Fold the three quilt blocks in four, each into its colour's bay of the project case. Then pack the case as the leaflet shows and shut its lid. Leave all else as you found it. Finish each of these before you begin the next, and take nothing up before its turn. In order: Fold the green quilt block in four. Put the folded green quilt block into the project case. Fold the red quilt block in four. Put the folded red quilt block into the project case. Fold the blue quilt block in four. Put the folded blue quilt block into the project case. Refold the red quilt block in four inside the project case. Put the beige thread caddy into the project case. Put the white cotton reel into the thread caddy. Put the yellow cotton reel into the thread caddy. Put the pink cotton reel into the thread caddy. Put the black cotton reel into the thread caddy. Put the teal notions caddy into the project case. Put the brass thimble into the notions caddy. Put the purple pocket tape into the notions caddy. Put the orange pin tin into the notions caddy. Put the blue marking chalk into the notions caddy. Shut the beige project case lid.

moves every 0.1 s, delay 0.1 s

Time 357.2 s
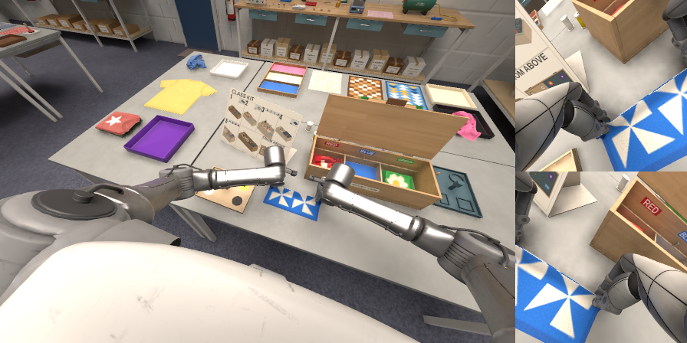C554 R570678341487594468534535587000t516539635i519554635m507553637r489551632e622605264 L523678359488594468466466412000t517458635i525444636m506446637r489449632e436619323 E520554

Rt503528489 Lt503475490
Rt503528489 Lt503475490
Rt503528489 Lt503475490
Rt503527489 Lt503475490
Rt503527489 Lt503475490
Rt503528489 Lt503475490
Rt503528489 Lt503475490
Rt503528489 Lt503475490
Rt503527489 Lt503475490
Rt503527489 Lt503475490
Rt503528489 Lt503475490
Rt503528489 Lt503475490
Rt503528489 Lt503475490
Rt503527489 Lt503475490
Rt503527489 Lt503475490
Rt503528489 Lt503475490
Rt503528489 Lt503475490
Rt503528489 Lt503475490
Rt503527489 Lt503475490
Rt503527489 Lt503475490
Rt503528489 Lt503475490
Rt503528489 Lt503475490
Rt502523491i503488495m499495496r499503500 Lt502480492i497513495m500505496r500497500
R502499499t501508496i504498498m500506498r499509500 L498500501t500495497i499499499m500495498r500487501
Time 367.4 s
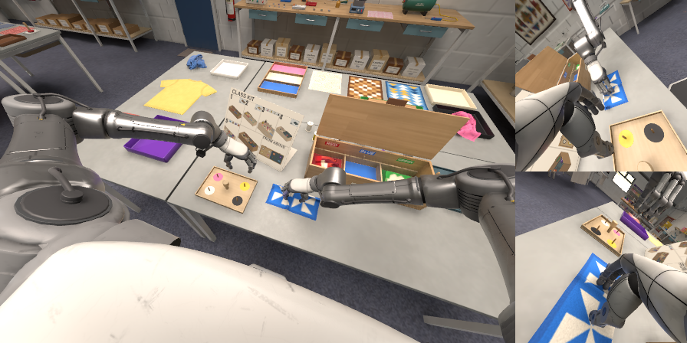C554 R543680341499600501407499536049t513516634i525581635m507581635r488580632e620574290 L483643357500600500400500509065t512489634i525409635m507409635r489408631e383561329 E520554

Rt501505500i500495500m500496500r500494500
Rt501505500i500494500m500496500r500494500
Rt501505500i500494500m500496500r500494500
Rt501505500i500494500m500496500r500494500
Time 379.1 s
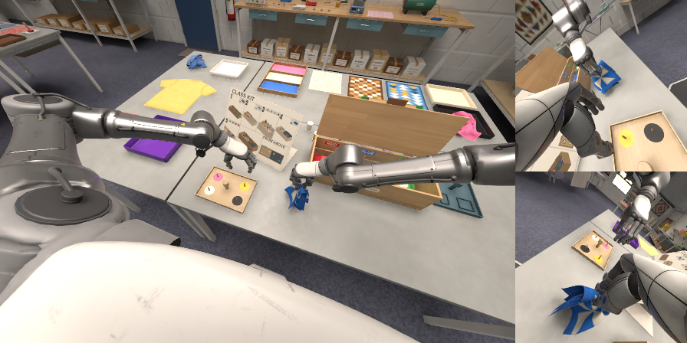C554 R543650341500600500407500536000t517540635i525553635m507556636r488552632e626549291 L483643357500600500400500509065t512489634i525409635m507409635r489408631e383561329 E520554

R501481498t503525490
R501485498t503525490
R501491498t503525490
Rt503525490
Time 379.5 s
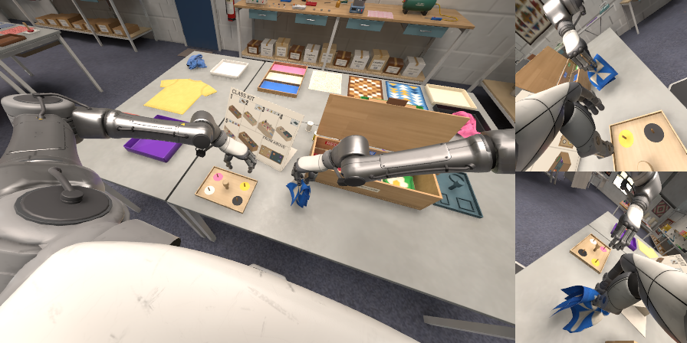C554 R544643341500600500406500535000t517540635i525553635m507556636r488552632e626541291 L483643357500600500400500509065t512489634i525409635m507409635r489408631e383561329 E520554

Rt503525490
Rt503525490
Rt503525490
Rt503525490
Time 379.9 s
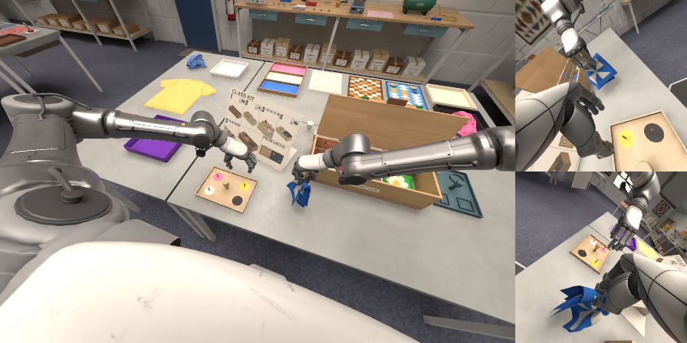C554 R544642341500600500406500535000t517540635i525553635m507556636r488552632e626540291 L483643357500600500400500509065t512489634i525409635m507409635r489408631e383561329 E520554

Rt503525490
Rt503525490
Rt503525490
Rt503525490
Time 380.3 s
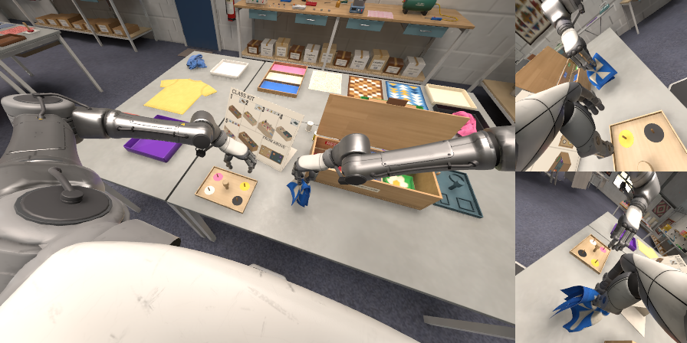C554 R544642341500600500406500535000t517540635i525553635m507556636r488552632e626540291 L483643357500600500400500509065t512489634i525409635m507409635r489408631e383561329 E520554

Rt503525490
Rt503525490
Rt503525490
Rt503525490
Rt503525490
Rt503525490
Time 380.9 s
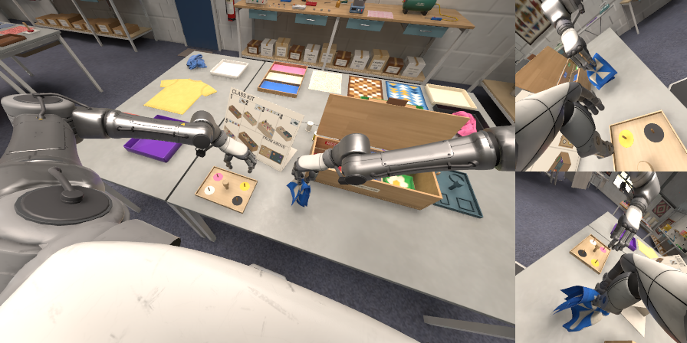C554 R544642341500600500406500535000t517540635i525553635m507556636r488552632e626540291 L483643357500600500400500509065t512489634i525409635m507409635r489408631e383561329 E520554

Rt503525490
Rt503525490
Rt503525490
Rt503525490
Rt503525490
Rt503525490
Rt503525490
Rt503525490
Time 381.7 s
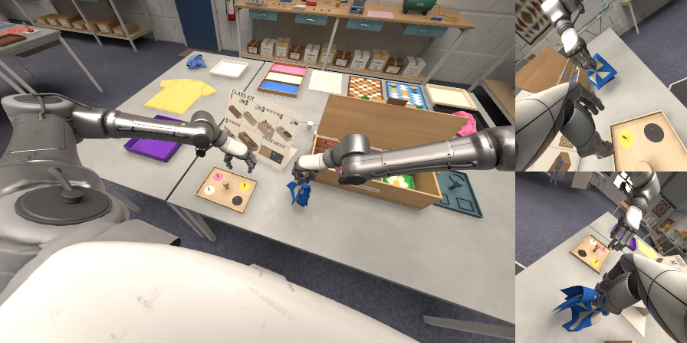C554 R544642341500600500406500535000t517540635i525553635m507556636r488552632e626540291 L483643357500600500400500509065t512489634i525409635m507409635r489408631e383561329 E520554

Rt503525490
Rt503525490
Rt503525490
Rt503525490
Rt503525490
Rt503525490
